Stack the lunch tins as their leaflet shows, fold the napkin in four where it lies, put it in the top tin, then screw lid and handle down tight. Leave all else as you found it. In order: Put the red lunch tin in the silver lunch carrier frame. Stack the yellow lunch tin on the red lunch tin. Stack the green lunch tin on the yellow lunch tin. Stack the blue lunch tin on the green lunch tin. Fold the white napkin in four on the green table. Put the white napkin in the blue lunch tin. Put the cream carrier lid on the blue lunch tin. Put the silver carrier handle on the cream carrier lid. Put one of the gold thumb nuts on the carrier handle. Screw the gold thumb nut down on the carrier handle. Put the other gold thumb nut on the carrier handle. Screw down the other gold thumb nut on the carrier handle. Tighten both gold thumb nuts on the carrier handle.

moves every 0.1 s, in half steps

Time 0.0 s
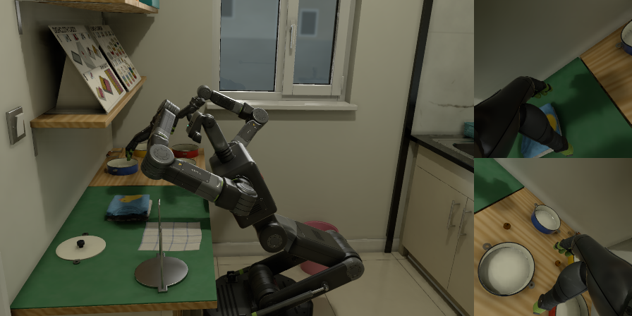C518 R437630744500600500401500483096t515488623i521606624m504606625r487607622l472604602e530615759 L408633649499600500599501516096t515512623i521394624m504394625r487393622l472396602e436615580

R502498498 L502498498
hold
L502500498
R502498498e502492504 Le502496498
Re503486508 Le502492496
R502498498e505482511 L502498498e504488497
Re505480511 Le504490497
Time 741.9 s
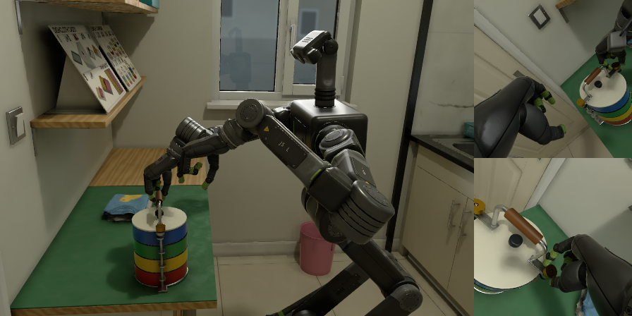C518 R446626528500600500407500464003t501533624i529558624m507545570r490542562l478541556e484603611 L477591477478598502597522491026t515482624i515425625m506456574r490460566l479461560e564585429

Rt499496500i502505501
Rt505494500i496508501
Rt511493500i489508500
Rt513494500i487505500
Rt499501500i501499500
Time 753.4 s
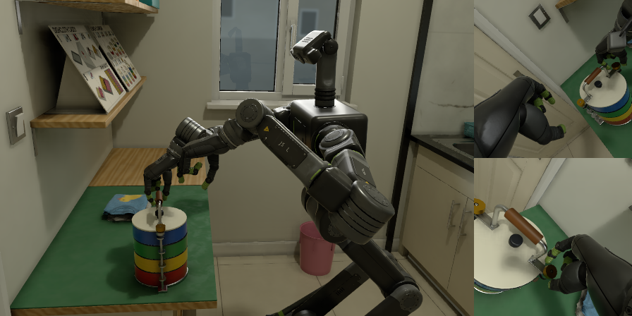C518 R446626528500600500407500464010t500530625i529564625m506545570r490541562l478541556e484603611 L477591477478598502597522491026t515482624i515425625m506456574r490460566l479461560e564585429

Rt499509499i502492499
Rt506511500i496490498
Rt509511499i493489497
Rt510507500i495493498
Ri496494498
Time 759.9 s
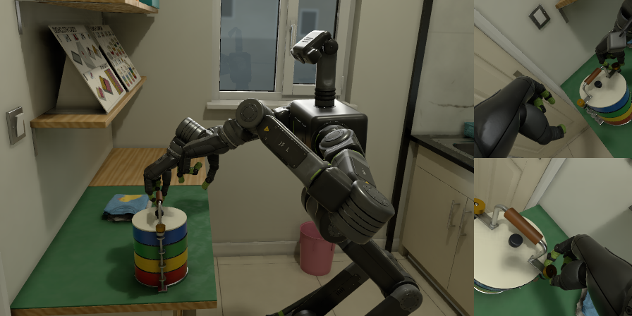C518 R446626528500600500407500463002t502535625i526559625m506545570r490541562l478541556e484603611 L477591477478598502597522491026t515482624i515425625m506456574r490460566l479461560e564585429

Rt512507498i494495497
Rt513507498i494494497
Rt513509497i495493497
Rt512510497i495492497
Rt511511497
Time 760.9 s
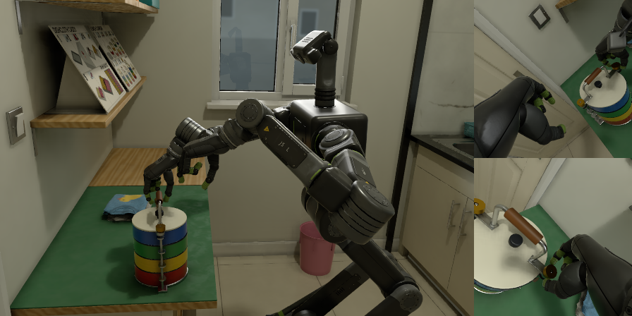C518 R446627528500600500407500464016t513526625i516569625m506545570r490541562l478541556e484603611 L477591477478598502597522491026t515482624i515425625m506456574r490460566l479461560e564585429

Rt486505500i513495500
Rt487508499i512493500
Rt494509499i506492500
Rt502510500i499491499
Rt508511500i494489498
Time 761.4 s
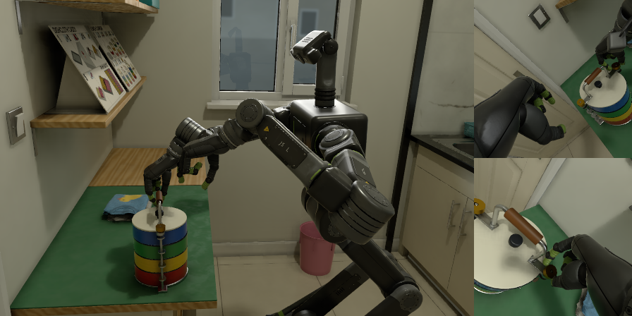C518 R446627528500600500407500464001t499535625i529558624m506545570r490541562l478541556e484603611 L477591477478598502597522491026t515482624i515425625m506456574r490460566l479461560e564585429

Rt509511500i494490498
Rt510507500i496494498
Rt510506500
Rt511506499i495495497
Rt512506498
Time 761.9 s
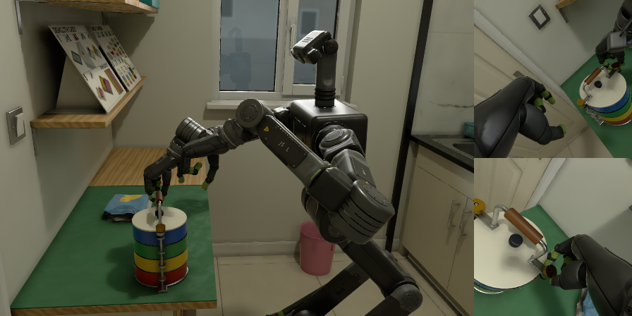C518 R446627528500600500407500463003t502535625i525559625m506545570r490541562l478541556e484603611 L477591477478598502597522491026t515482624i515425625m506456574r490460566l479461560e564585429

Rt513507498i494494497
Rt513508498i494494497
Rt513509498i494493497
Rt513510497
hold
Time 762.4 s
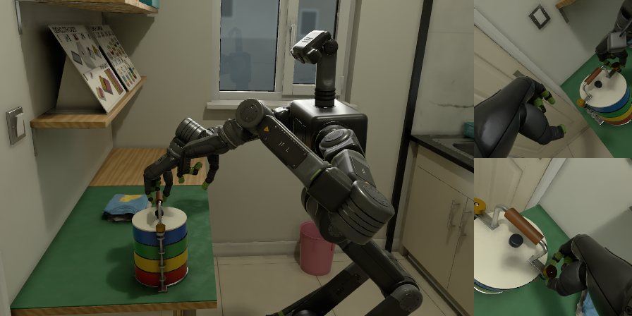C518 R446627528500600500407500463009t509530625i517563625m506545570r490541562l478541556e484603611 L477591477478598502597522491026t515482624i515425625m506456574r490460566l479461560e564585429

Rt506497500i498504500
Rt504495500i498507500
Rt501496500i500506500
Rt494499500i506502500
Rt488503500i512497500
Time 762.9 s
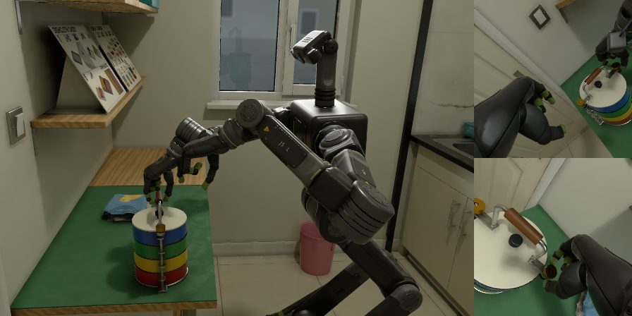C518 R446627528500600500407500464016t509526625i519569625m506545570r490541562l478541556e484603611 L477591477478598502597522491026t515482624i515425625m506456574r490460566l479461560e564585429

Rt486507500i514493500
Rt490508499i509492500
Rt499509500i502492500
Rt507511500i496490499
Rt510511500i494489497
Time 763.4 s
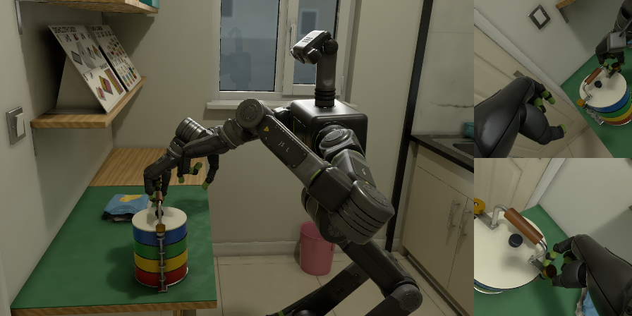C518 R446627528500600500407500464001t500536625i529557625m506545570r490541562l478541556e484603611 L477591477478598502597522491026t515482624i515425625m506456574r490460566l479461560e564585429

Rt510507500i495493498
Rt510506500i495494498
Rt511506499i495494497
Rt512506499i495494497
Rt513507499i495495497
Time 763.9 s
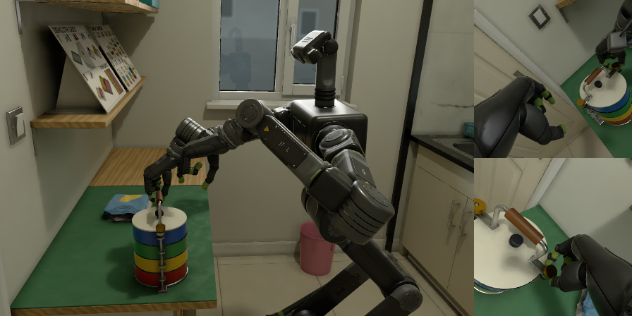C518 R446627528500600500407500463003t502534625i524560625m506545570r490541562l478541556e484603611 L477591477478598502597522491026t515482624i515425625m506456574r490460566l479461560e564585429

Rt513507498i494494497
Rt514508498i494494497
Ri495492497
Rt513510498
Rt508498500i497503500
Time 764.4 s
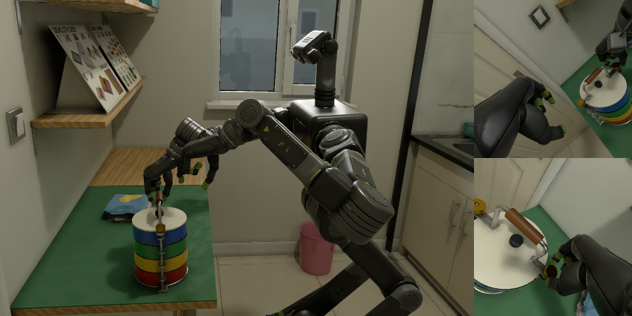C518 R446627528500600500407500463009t508530625i517563625m506545570r490541562l478541556e484603611 L477591477478598502597522491026t515482624i515425625m506456574r490460566l479461560e564585429

Rt507495500i498506500
Rt505495500i499506500
Rt498498500i504503500
Rt490502500i510499500
Rt485506500i513495500
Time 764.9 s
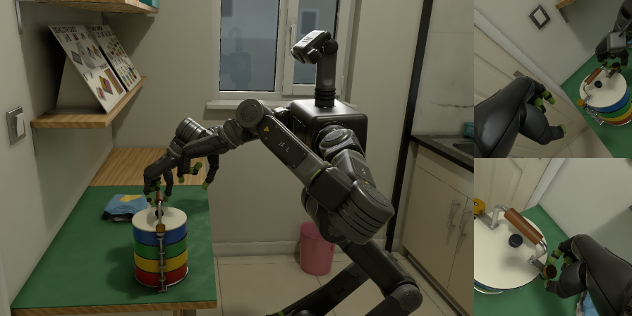C518 R446627528500600500407500464015t506526625i523568625m506545570r490541562l478541556e484603611 L477591477478598502597522491026t515482624i515425625m506456574r490460566l479461560e564585429

Rt487508499i511493500
Rt496509500i505492500
Rt504510500i498490499
R502498502t509511500i494489498
Rt511508500
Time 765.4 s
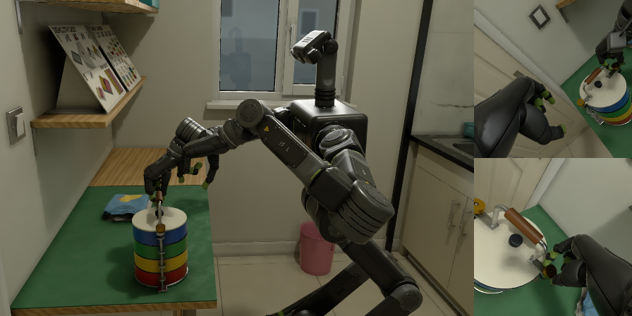C518 R446627528500600500407500464002t500535625i528558625m506545570r490541562l478541556e484603611 L477591477478598502597522491026t515482624i515425625m506456574r490460566l479461560e564585429

Ri495494498
Rt510507499i495494497
Rt511507499i495494497
Rt512507499i494494497
Rt513508498i494493497
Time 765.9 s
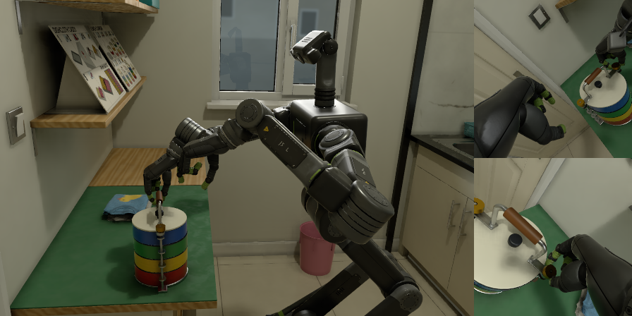C518 R446627528500600500407500464005t503534625i523561625m506545570r490541562l478541556e484603611 L477591477478598502597522491026t515482624i515425625m506456574r490460566l479461560e564585429

Rt514508498i495493497
Ri496492497
Rt514509498i497492497
Rt510497501i496503500
Rt507496500i497505500
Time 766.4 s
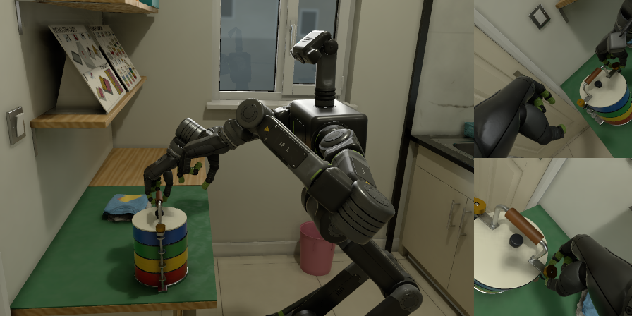C518 R446627528500600500407500463010t509530625i517564625m506545570r490541562l478541556e484603611 L477591477478598502597522491026t515482624i515425625m506456574r490460566l479461560e564585429

Rt505495500i498506500
Rt500497500i502504500
Rt493500500i508501500
Rt487504500i513496500
Rt486508500i513493500
